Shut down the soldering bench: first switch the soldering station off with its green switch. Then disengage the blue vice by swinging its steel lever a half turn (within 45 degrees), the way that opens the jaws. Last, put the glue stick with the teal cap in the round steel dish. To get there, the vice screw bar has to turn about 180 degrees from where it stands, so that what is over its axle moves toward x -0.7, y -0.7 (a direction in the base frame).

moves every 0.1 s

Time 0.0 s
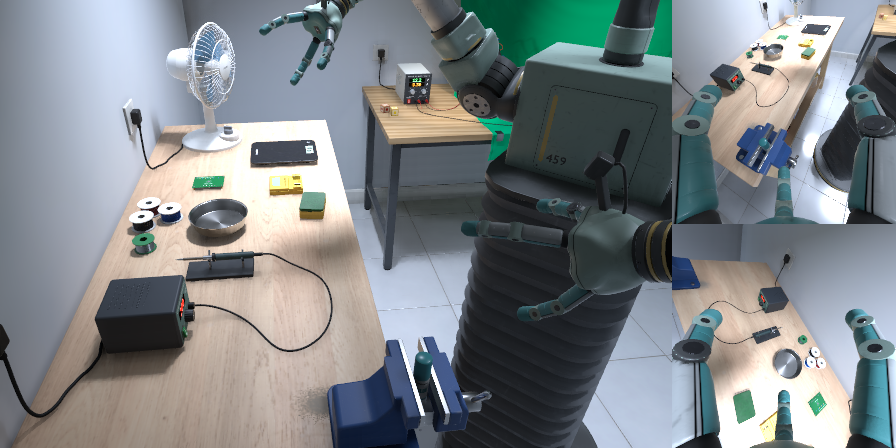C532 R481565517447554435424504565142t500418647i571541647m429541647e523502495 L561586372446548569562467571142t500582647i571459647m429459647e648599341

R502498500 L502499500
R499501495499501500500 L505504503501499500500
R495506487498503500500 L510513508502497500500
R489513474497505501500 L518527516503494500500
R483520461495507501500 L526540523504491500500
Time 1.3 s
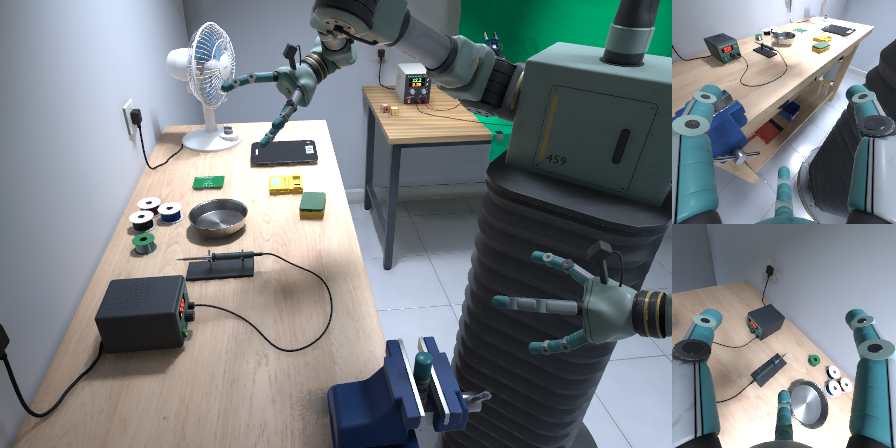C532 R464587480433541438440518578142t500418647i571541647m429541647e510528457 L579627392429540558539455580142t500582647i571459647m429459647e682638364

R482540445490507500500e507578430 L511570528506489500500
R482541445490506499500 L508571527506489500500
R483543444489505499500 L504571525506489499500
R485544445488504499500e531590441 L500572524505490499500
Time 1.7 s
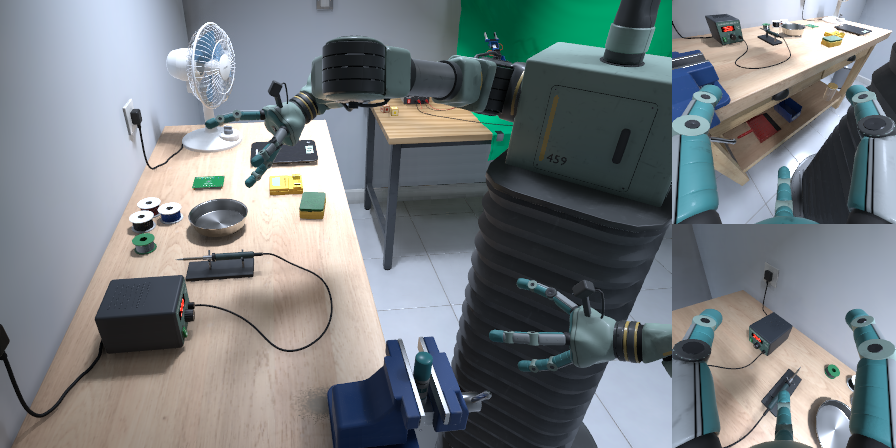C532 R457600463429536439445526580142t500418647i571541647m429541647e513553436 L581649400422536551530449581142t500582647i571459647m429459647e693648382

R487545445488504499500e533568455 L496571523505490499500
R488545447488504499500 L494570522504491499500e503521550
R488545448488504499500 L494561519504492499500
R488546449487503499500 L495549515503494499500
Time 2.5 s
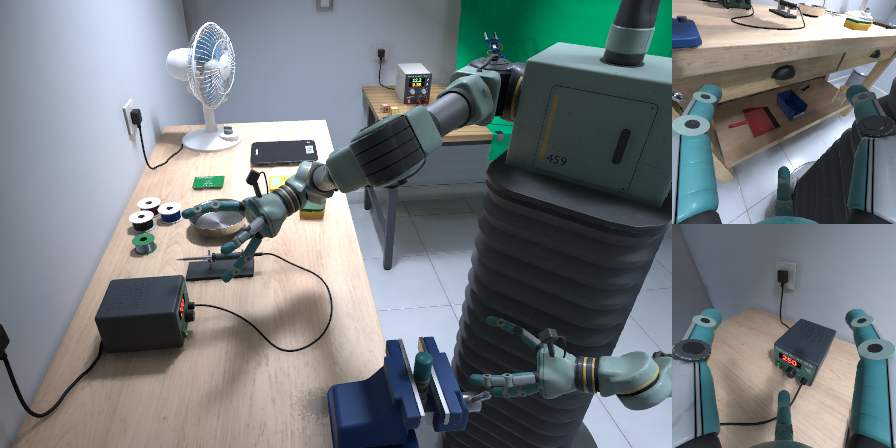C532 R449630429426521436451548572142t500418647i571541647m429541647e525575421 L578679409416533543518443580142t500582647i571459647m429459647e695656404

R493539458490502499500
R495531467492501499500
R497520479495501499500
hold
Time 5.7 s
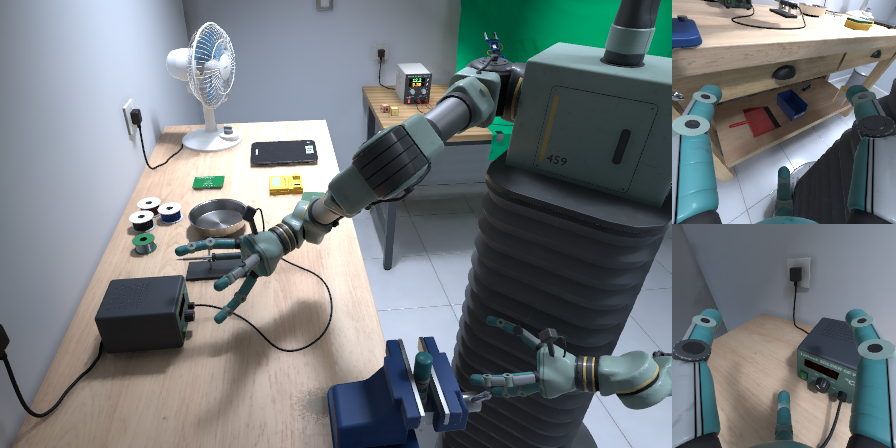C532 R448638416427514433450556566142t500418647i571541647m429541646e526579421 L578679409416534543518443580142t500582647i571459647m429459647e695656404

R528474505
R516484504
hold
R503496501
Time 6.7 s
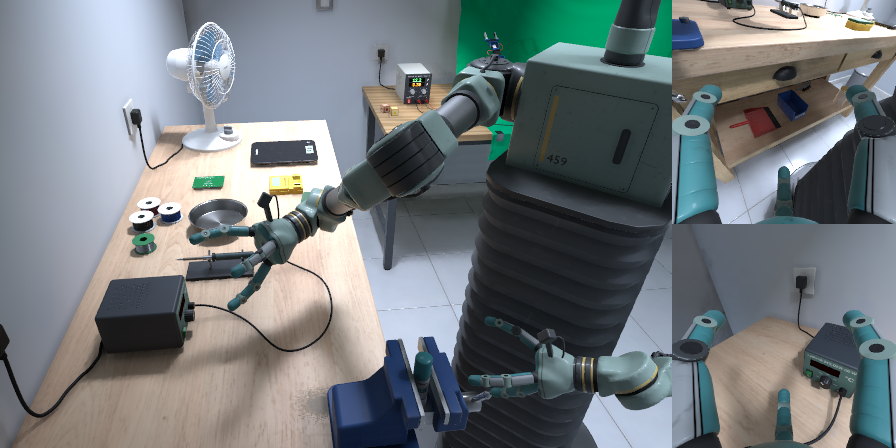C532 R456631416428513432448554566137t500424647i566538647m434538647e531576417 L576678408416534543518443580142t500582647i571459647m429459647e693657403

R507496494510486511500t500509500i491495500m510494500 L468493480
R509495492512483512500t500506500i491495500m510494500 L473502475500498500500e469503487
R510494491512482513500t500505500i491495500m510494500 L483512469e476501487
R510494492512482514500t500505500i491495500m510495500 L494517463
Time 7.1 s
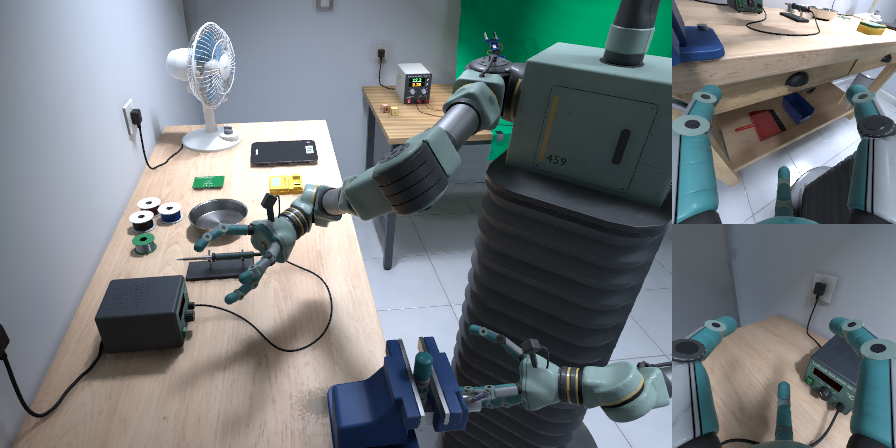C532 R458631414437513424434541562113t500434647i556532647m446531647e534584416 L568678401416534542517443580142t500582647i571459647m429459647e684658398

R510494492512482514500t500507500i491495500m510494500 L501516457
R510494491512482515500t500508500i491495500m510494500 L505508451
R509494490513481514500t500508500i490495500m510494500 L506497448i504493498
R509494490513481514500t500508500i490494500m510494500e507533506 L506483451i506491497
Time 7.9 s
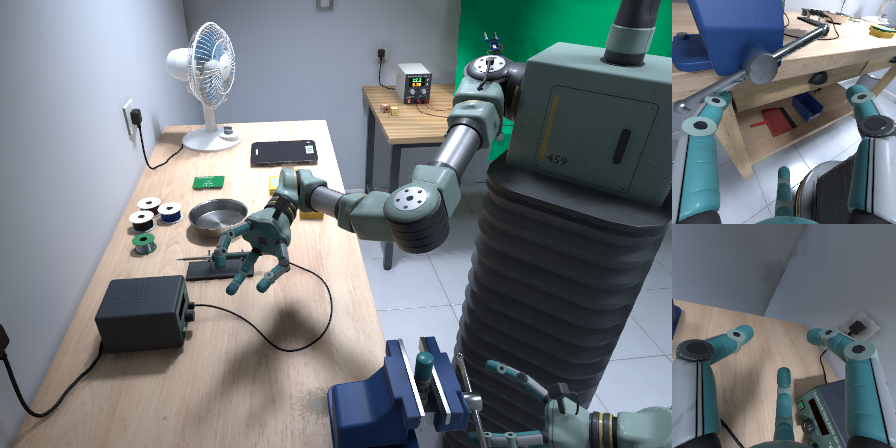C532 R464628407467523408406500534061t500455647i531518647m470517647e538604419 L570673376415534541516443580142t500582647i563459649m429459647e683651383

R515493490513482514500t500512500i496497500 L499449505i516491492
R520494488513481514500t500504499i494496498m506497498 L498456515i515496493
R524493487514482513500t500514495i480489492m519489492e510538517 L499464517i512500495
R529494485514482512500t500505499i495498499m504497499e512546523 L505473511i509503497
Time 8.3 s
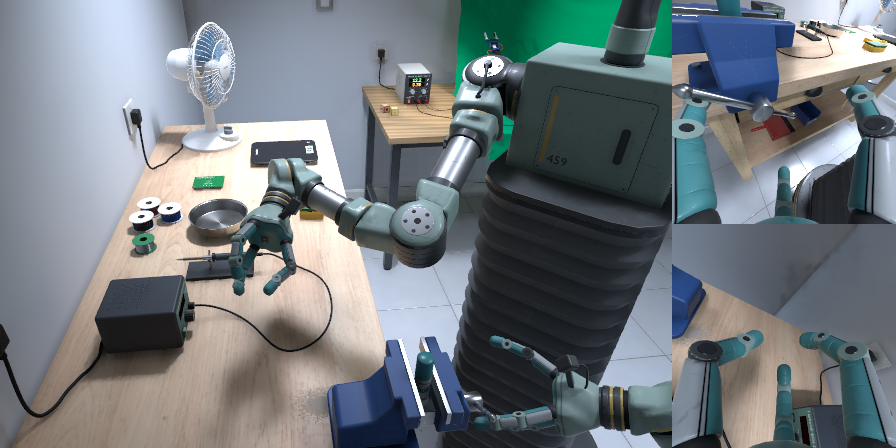C532 R469626404480531407403484516046t500465646i525514646m475514646e541615423 L569661378415534541516442580142t500582647i573449643m429459647e684649380

R534494482515482512500t500514497i488493495m512493495e512550530 L513479501i505505499
R541494479515482512500t500497503i510506504m490506504e510549535 L525479490i501504500
R547494476516482511500t500496502e507544537 L535476484i500506501
R552495475516482511500e503536536 L543474485i498506502
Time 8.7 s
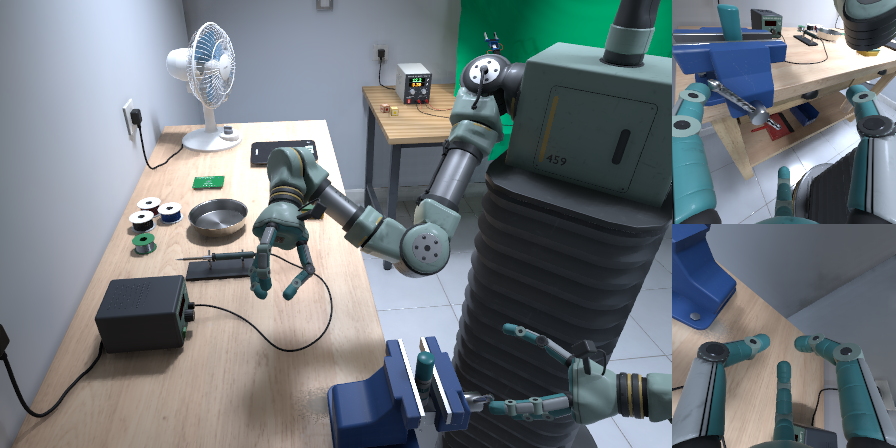C532 R481625397493547412405470491037t500471646i522513646m478513646e544631434 L575653377415534541516443581142t500582647i578455642m429459647e689647378

R556496473516482510500e498529534 L545474491i495505504
R559496473517482510500i502501500e492521531 L538478497i494502504
R560496472517482510500e486513527 L529483500i495501503
R561496472517482510500e480504522 L517489502
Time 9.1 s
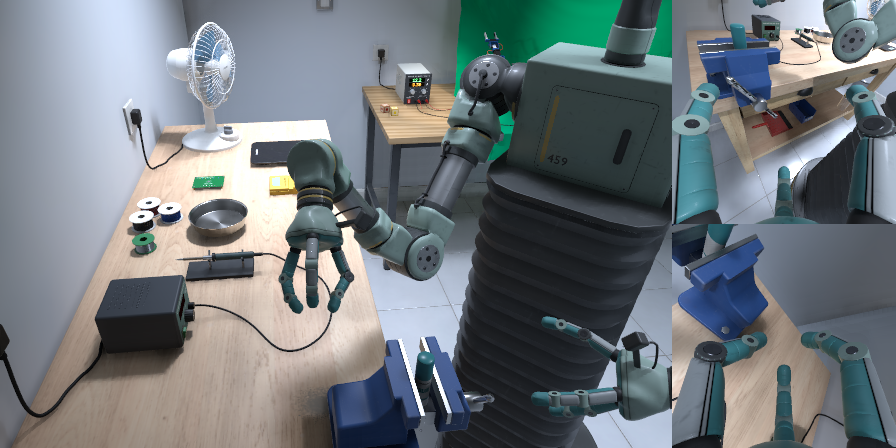C532 R499624389503563422413463467045t500469647i526516647m474515647e542640445 L587646374415534541516443581142t500582647i573459646m429459647e701641377

R561497472517483509500e475495516
R561497472518483509500e472487508 Li499500500
R561496472518483509500e471478499
R561496472517483509500e472471489
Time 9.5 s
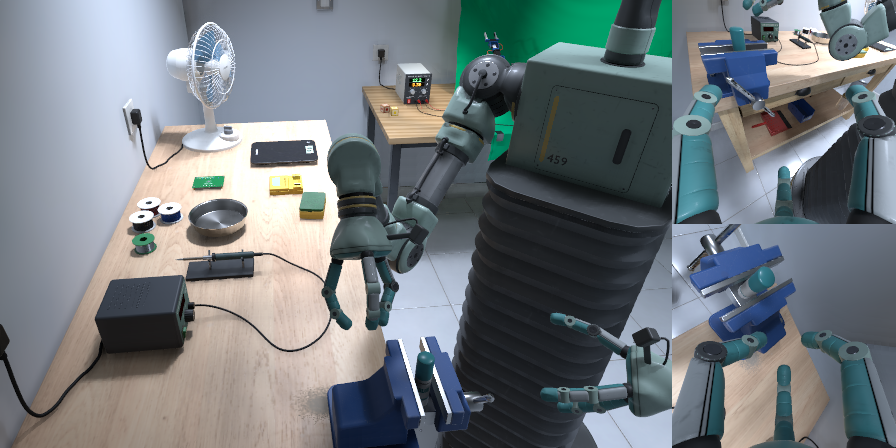C532 R518624380509577437425463445045t500469647i527516647m474515647e534637449 L589645374415534541516443581142t500582647i571459647m429459647e703640377

R558496474516484509500e477467482
R548496479513487508500e484469480
R536496484510490506500e490474481
R522496491506494504500
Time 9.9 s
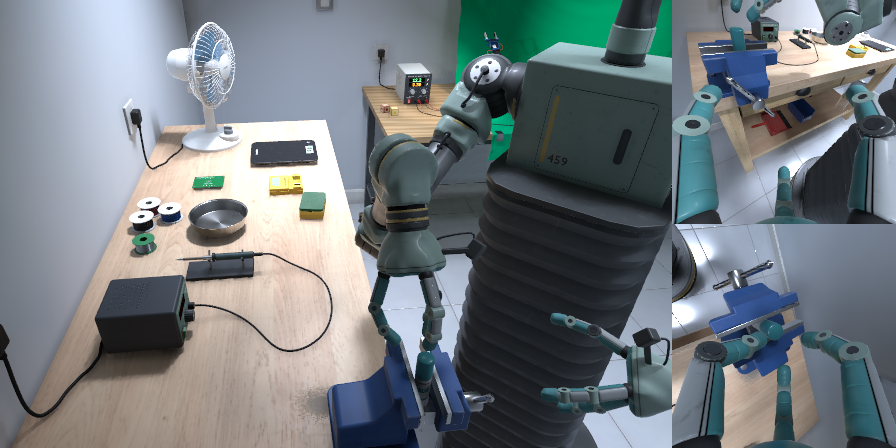C532 R535624372510587452438467429045t500469647i527516647m474515647e528628444 L590645374415534541516443580142t500582647i571459647m429459647e703640377

hold
hold
hold
hold
hold
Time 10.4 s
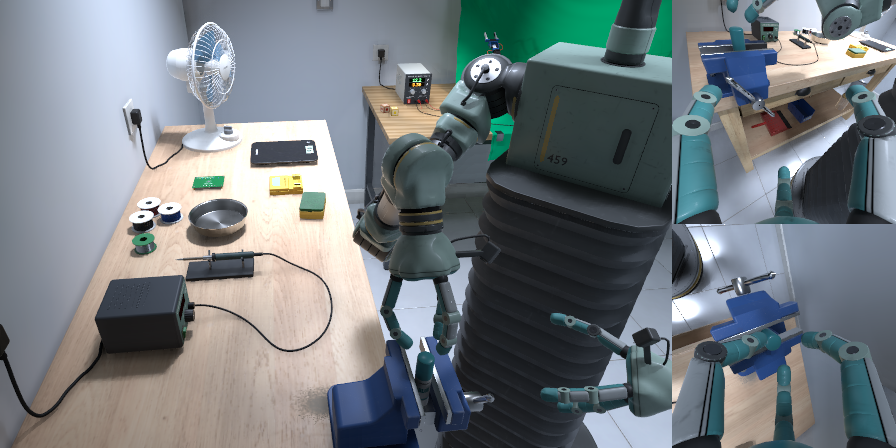C532 R538624371510588454440468426045t500469647i527516647m474515647e527626442 L590645374415534541516443580142t500582647i571459647m429459647e703640377

hold
R499498501
hold
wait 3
R499506501
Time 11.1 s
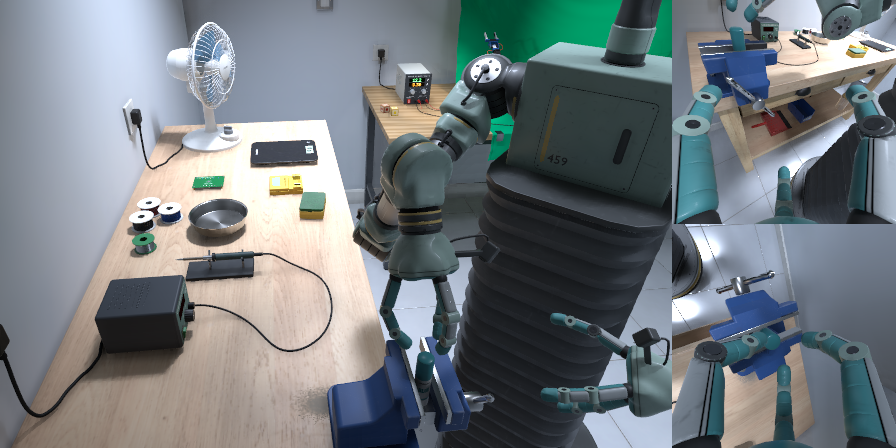C532 R537624371510588454440468426045t500469647i527516647m474515647e527625442 L590645374415534541516443580142t500582647i571459647m429459647e703640377

R499514501
R498523501500501499500
R499527502
R499526502
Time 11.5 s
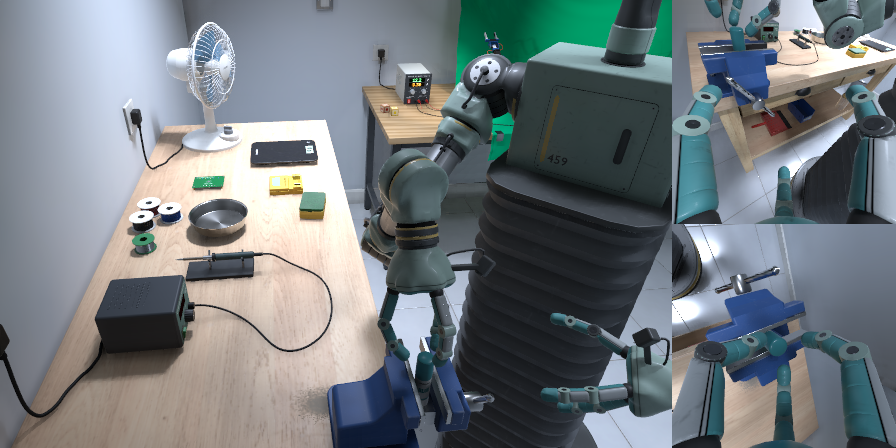C532 R537629371510588454440469427045t500469647i527516647m474515647e531630443 L590645374415534541516443580142t500582647i571459647m429459647e703640377

R499522502
R500514501
hold
hold
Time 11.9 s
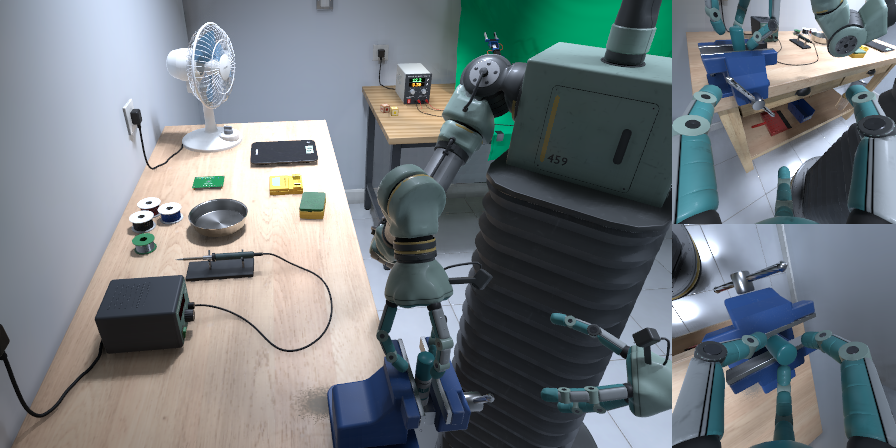C532 R537635371510588454439469427045t500470647i527516647m474515647e535635445 L590645374415534541516443580142t500582647i571459647m429459647e703640377

R500500502
Rt500499500
hold
Rt500503500i496498500m504498500
Rt500504501i496497500 L499498502
Ri496497500m505497500
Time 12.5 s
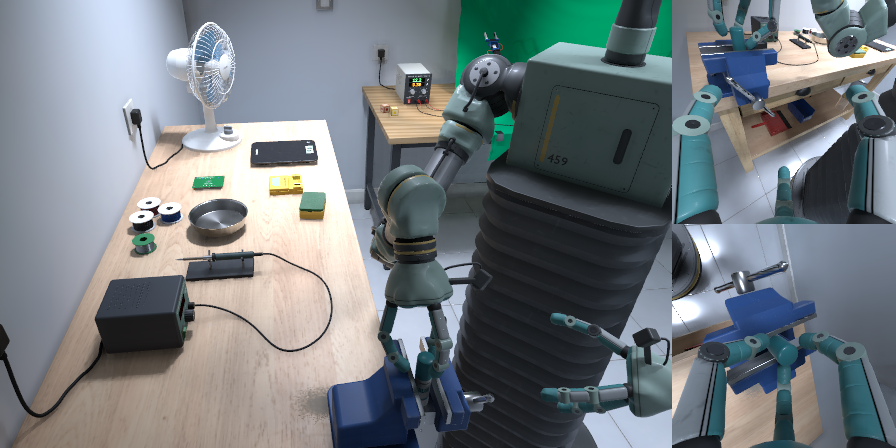C532 R537635371510588454439469427038t500473647i524514647m477514647e535635445 L589645374415534541516443580142t500582647i571459647m429459647e703640377

Rt500504500i496497500m505497500
Rt500505500i496498500m505497500
Rt500505500i495498500m505497500 L500499501
Rt500505500i495498500m505497500
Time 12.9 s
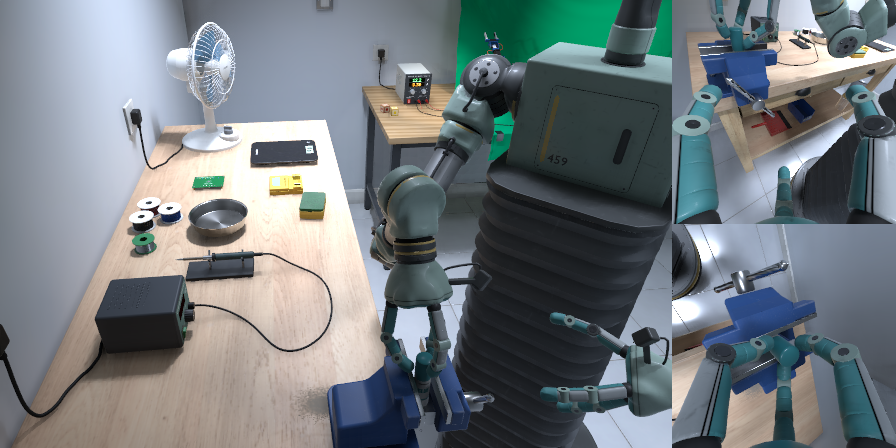C532 R537636371510588454439469427027t500479647i519511647m482510647e535635445 L589645375415534541516443580142t500582647i571459647m429459647e703640377

Rt500505500i495497500m505497500
R500497501t500501499i499499499m501499499
R500491501t500504498i494496497m506496497
R499483501t500508496i490494494m511494494
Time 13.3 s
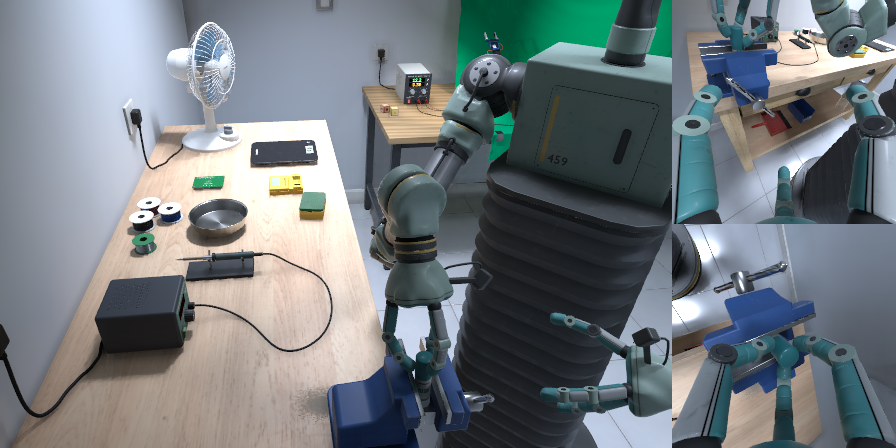C532 R537635371510588454439469427024t500480647i518510647m483509647e535635445 L589645374415534541516443580142t500582647i571459647m429459647e703640377

R499471502t500510495i488493494m513493493
R499462502i489494495
R500457502i489495495
R501457502
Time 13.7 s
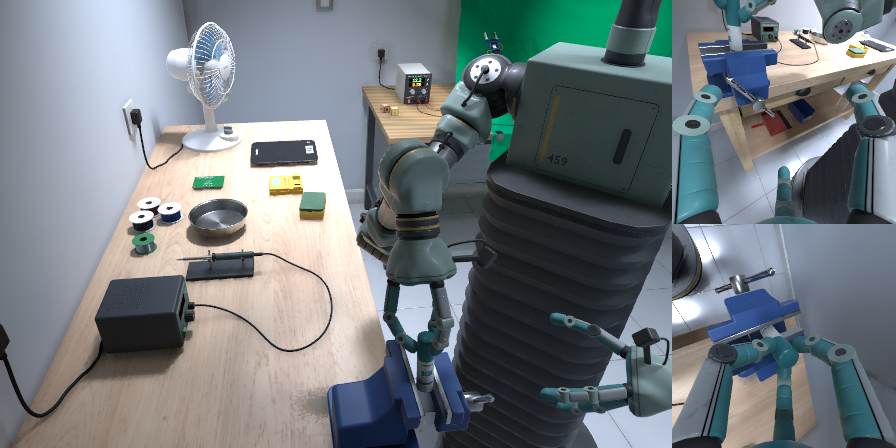C532 R537625371510588454439469427021t500481646i516509645m484509646e529627442 L589645374415534541516443580142t500582647i571459647m429459647e703640377

R500463502m512492494
R500471502
R500482502
hold
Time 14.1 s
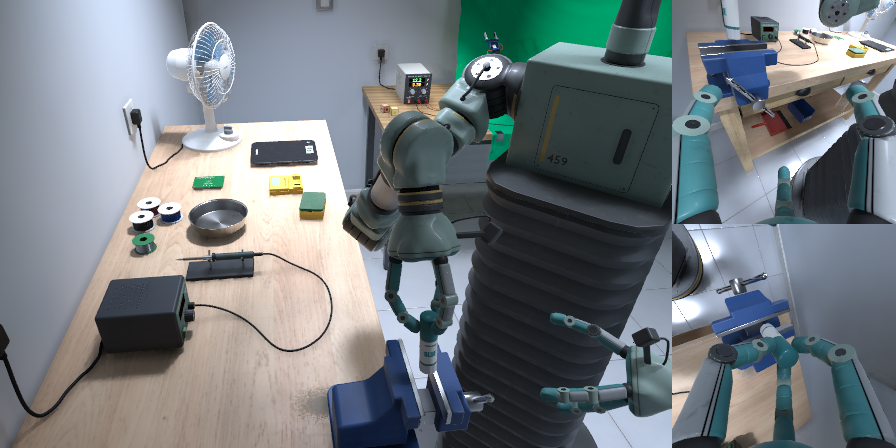C532 R537615371510588454439469427021t500481646i516509645m484509646e522618440 L589645374415534541516443580142t500582647i571459647m429459647e703640377

hold
R500498502
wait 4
R500499502
hold
hold
R491499508499502501500
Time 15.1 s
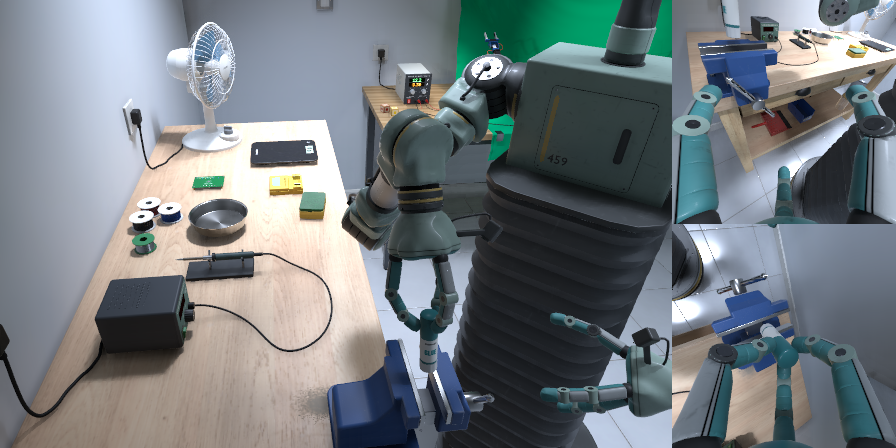C532 R537615371510588454439469427021t500481646i516509645m484509646e522618440 L589645374415534541516443580142t500582647i571459647m429459647e703640377

R480499515498505502500t500509497i490496496m512492493
R464500526497510503500
R452500534497513505500
R443501540497516506500
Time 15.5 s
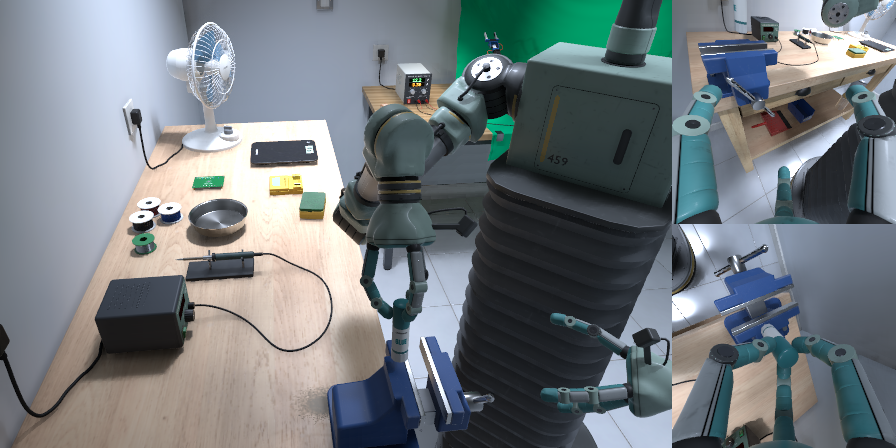C532 R526616378502587451434465434021t500481646i516509646m484509646e517619447 L589645374415534541516443580142t500582647i571459647m429459647e703640377

R440501542497517506500
R439501543496518506500
R440501544496518506500
R440501545497518506500
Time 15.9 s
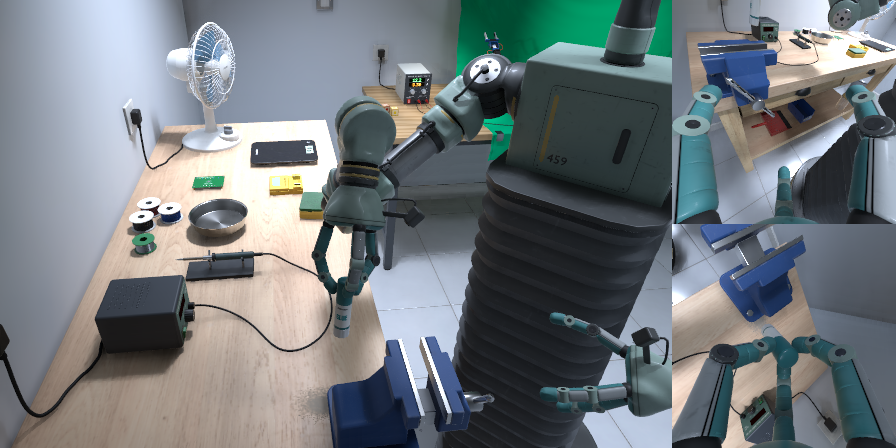C532 R509616390489585449426459447021t500481646i516509646m484509646e512622461 L589645375415534541516443580142t500582647i571459647m429459647e703640377

R441501546497518506500
R442502548497518505500
R444503550497518505500
R446504552498518504500
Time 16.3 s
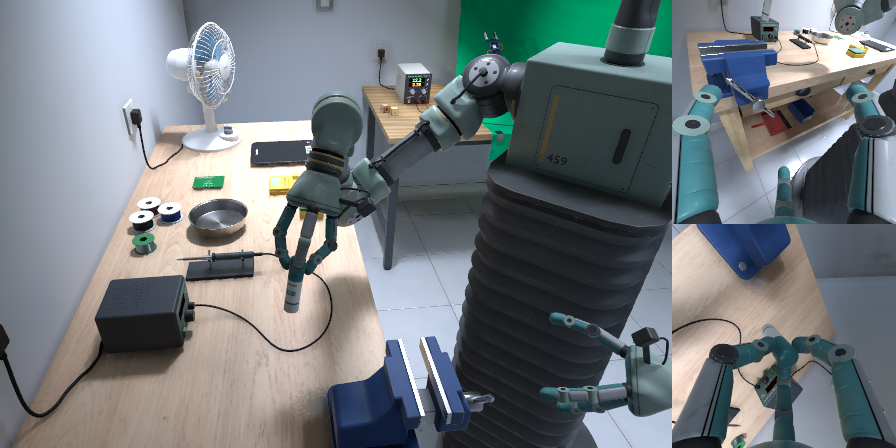C532 R487617406473582450419452466021t500481646i516509646m484509646e510626473 L589645375415534541516443580142t500582647i571459647m429459647e703640377

R447504553499518504500
R449504555499518503500e500509532
R451504557499518502500e503509528
R454505559499518501500e504510525
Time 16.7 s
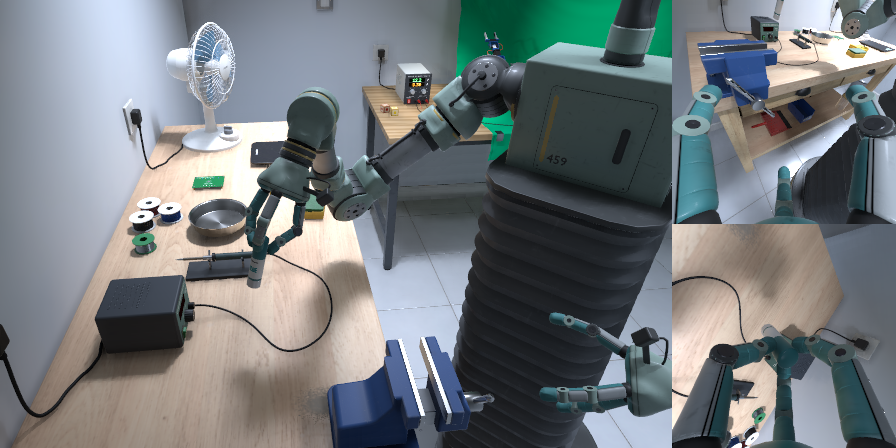C532 R471619423461580455415450483021t500481646i516509646m484509646e510629483 L589645375415534541516443580142t500582647i571459647m429459647e703640377

R456506560499518500500e505509522
R458507562500518499500e504507522
R460507563500517499500e503505523
R463507564500517498500e502503524
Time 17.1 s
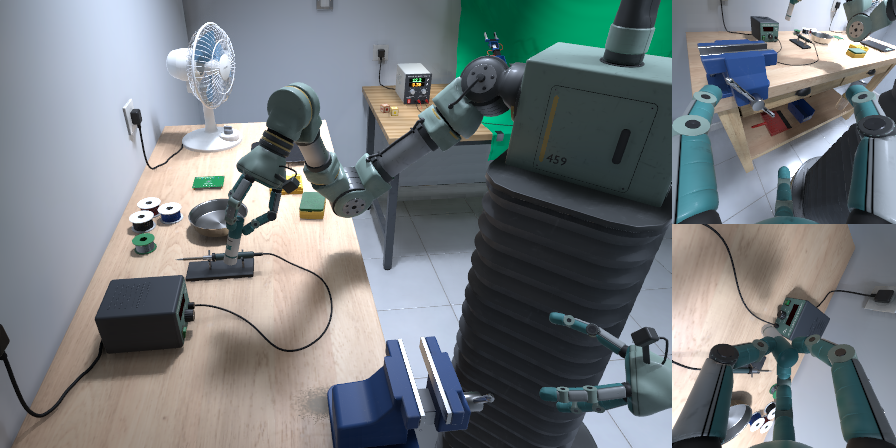C532 R457621442455581462413451499021t500481646i516509646m484509646e511632491 L589645375415534541516443580142t500582647i571459647m429459647e703640377

R465507565500517498500e501501524
R468508567500517497500
R470508568501516496500
R472509569501516495500
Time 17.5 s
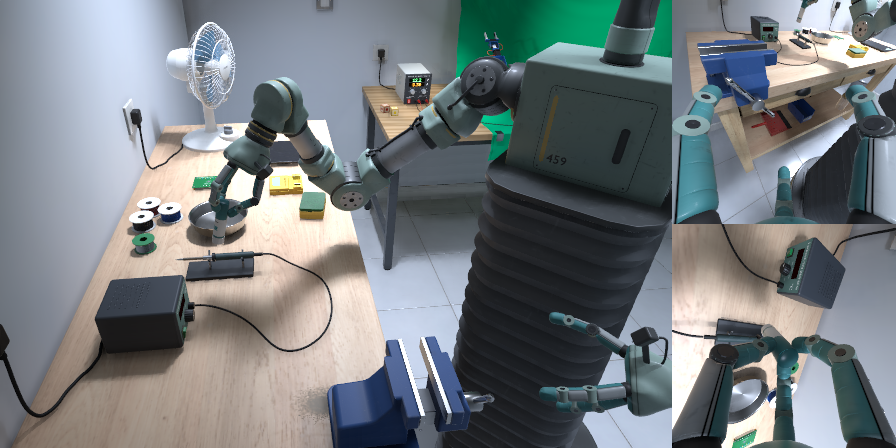C532 R446624463452582470412454515021t500481646i516509646m484509646e512632499 L589645375415534541516443581142t500582647i571459647m429459647e703640377

R474509570501516494500e498494525
R476509571501515494500e498492525
R478509571501515494500e497491526
R479509571501515493500
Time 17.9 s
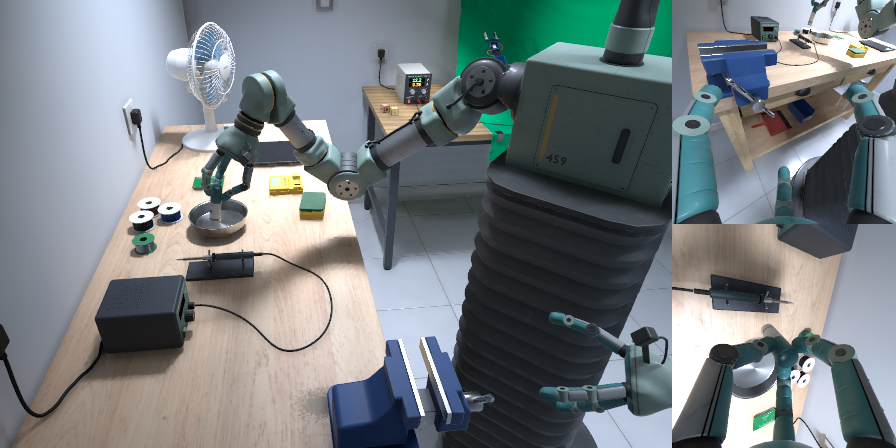C532 R438628485453586479413460529021t500481646i516509646m484509646e511630507 L589645375415534541516443581142t500582647i571459647m429459647e703640377

R480509571501515493500e494489514
R481509570501515493500
R482508566500514494500
R486507555500511495500t500510496i491496497m512491493
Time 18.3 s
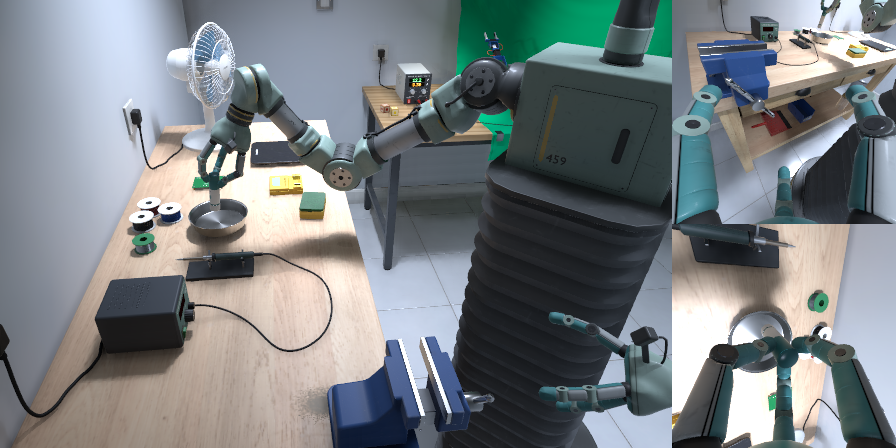C532 R432632507457589486416466542021t500481646i516509646m484509646e509626512 L589645375415534541516443581142t500582647i571459647m429459647e702640377

R490505542501509496500
R495502525
R498500513
hold
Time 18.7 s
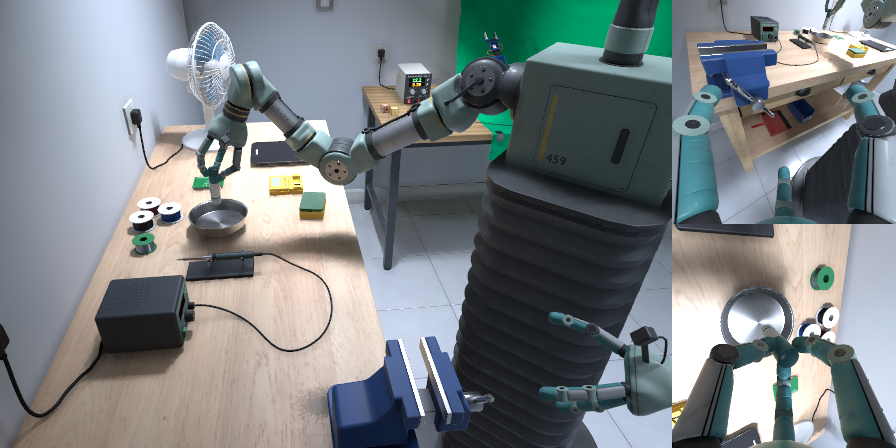C532 R430633516459591489417469547021t500481646i516510646m484509646e508623513 L589645375415534541516443581142t500582647i571459647m429459647e702640377

hold
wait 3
R502497499
R503497499
hold
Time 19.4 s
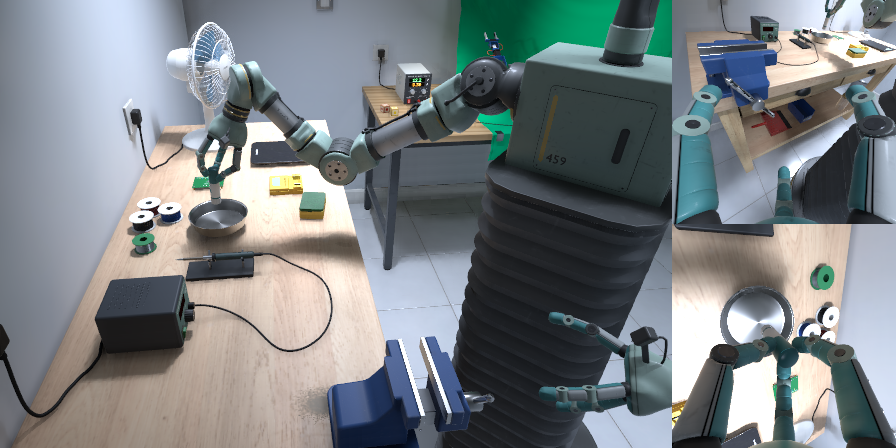C532 R430633516459591489417468547021t500481646i516510646m484509646e508623513 L589645375415534541516443581142t500582647i571459647m429459647e703640377

hold
hold
R502505500
R502514500e505509493
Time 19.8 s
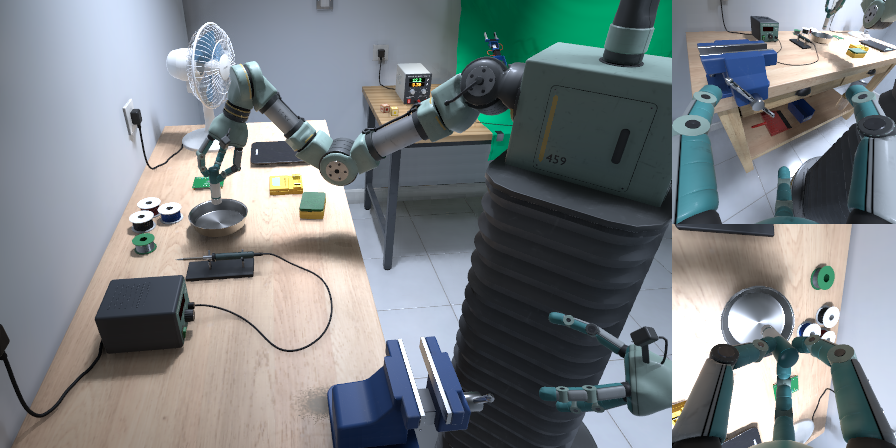C532 R430634516459591489417468547021t500481646i516510646m484509646e508623513 L589645375415534541516443581142t500582647i571459647m429459647e703640377

R503524500e507515484
R503530500e507517475
R503530500
R502526500
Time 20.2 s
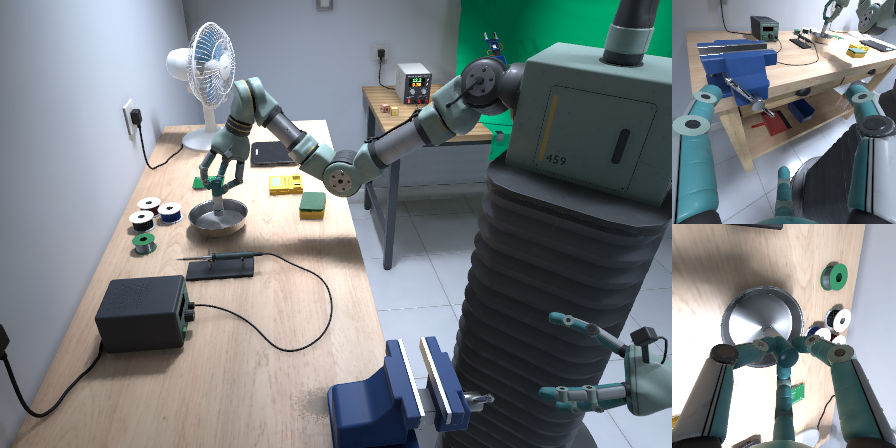C532 R430642515459591489417468547021t500481646i516510646m484509646e510628507 L589645375415534541516443581142t500582647i571459647m429459647e702641377

R502519500
R502514500
R502508500
hold
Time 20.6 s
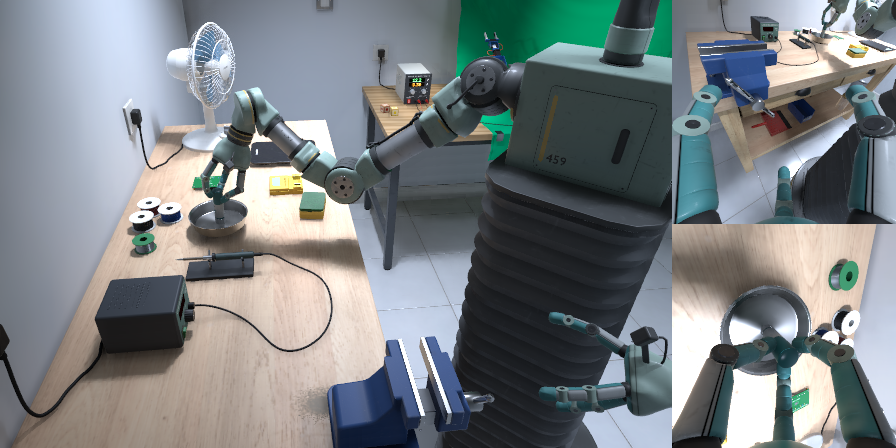C532 R430648515459591489417468547021t500481646i516510646m484509646e511631503 L589645375415534541516443581142t500582647i571459647m429459647e702641377

hold
hold
Rt500507496i493497497m509493495
R501498500t500502499i498499499m503498499
R501497500t500499500i501500500m499500500
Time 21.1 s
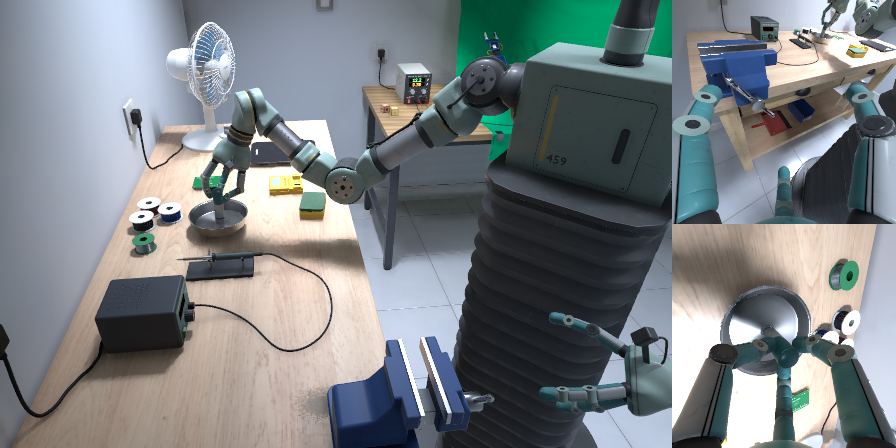C532 R430648515459591489417468547023t500481646i517510646m484510647e511631503 L589645375415534541516443581142t500582647i571459647m429459647e702641377

R501496500t500498500i502501500m498501500
Rt500497500i502502500m497501500
R501494501t500496500i503502500m497502500
R502486501t500489500i510506500m490506500
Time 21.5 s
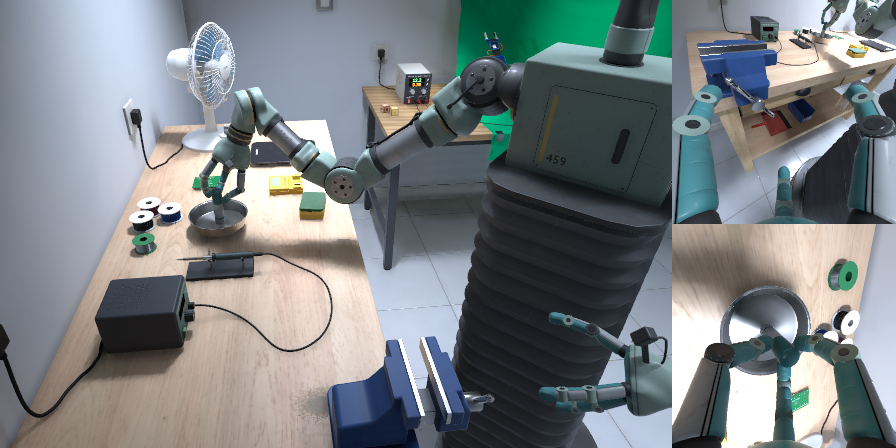C532 R430647515459591489417468547031t500476647i520512646m480511647e511631503 L589645375415534541516443581142t500582647i571459647m429459647e702641377

R503477501t500482500i517509500m484510500
R506465500t500476500i522512500m478512500e495489520
R511456499t500474500i524513500m476513500e496486530
R521451498t500474500i524514500m476514500e501486544
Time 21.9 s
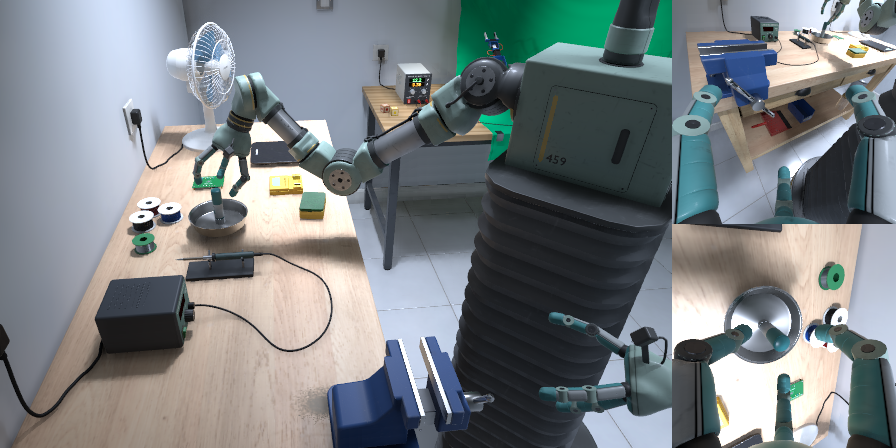C532 R432637515459591490418468547088t500447647i545526647m455525647e510628508 L589645375415534541516443581142t500582647i571459647m429459647e702641377

R531449497499500500500t500475500i524514500m476514500e506484556
R538450496t500476500i522513499m477513499e511479568
R540454494t500486500e513472571
R536462493t500491499e511471559
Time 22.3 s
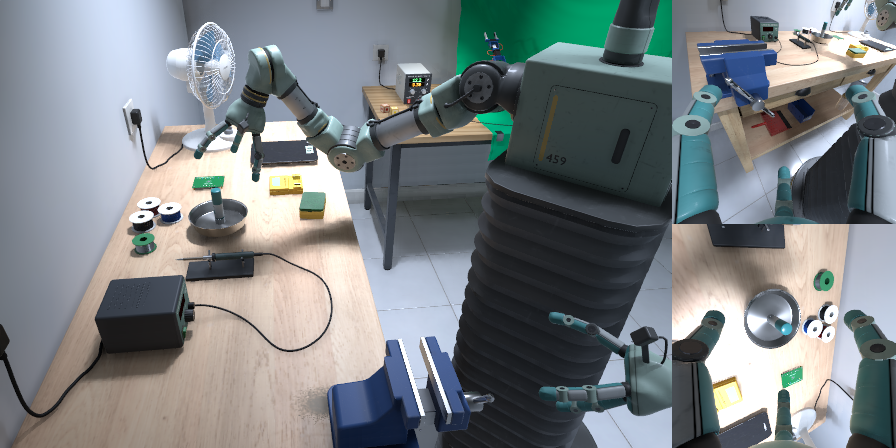C532 R442622514458590490418467547142t500420647i570540646m429540647e512622528 L589645375415534541516443581142t500582647i571459647m429459647e703640377

R528472494e508475542
R518483496t500498499
hold
Rt500501500
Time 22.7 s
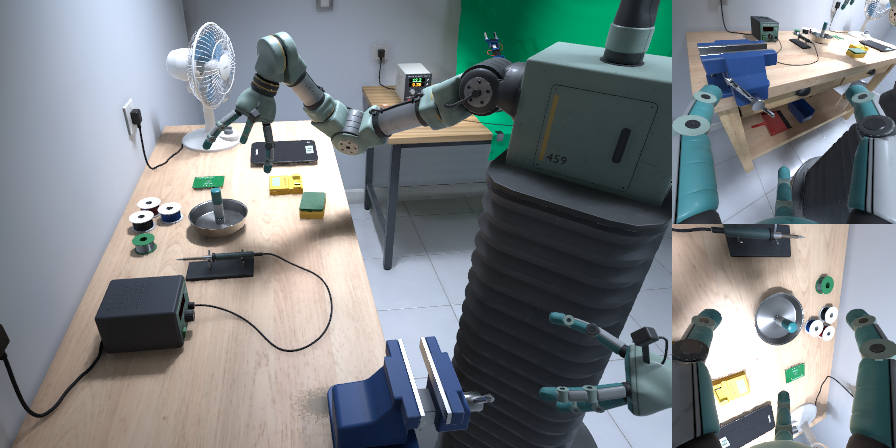C532 R448617513459590489418468547142t500418646i571541646m429541646e514616538 L589645375415534541516443581142t500582647i571459647m429459647e702640377

hold
hold
hold
hold
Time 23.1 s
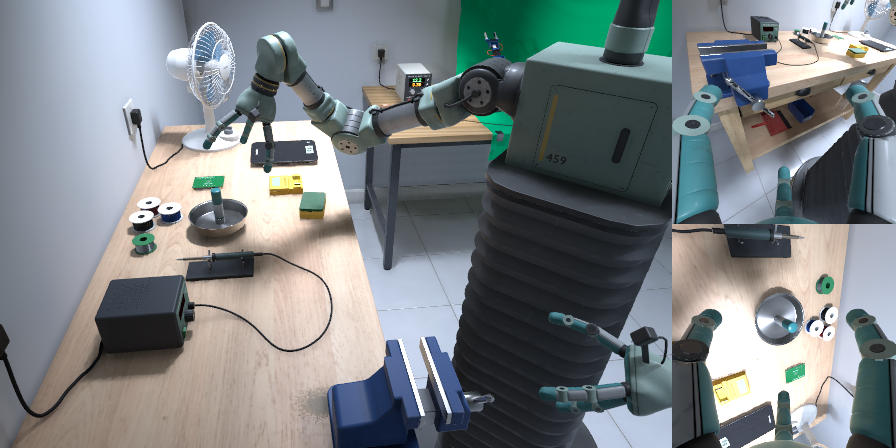C532 R448617513459591489418468547142t500418646i571541646m429541646e515616539 L589645375415534541516443581142t500582647i571459647m429459647e702640377

hold
R502498501
hold
hold
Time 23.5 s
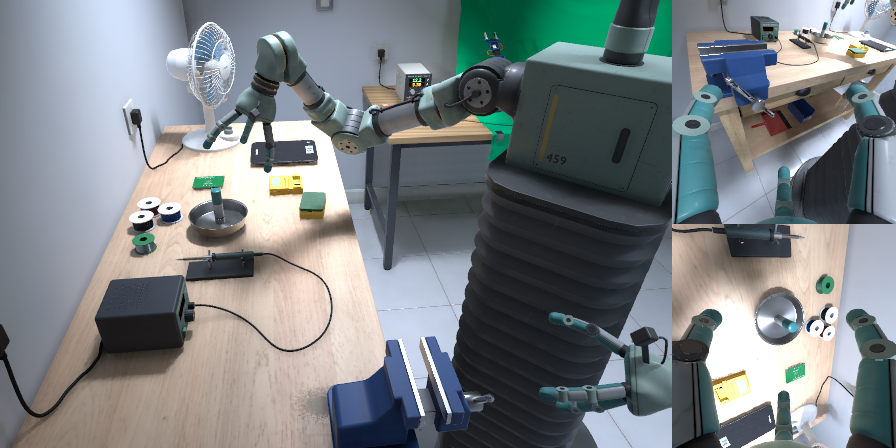C532 R448617513459591489418468547142t500418646i571541646m429541646e515615539 L589645375415534541516443581142t500582647i571459647m429459647e702640377

hold
hold
hold
hold
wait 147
done
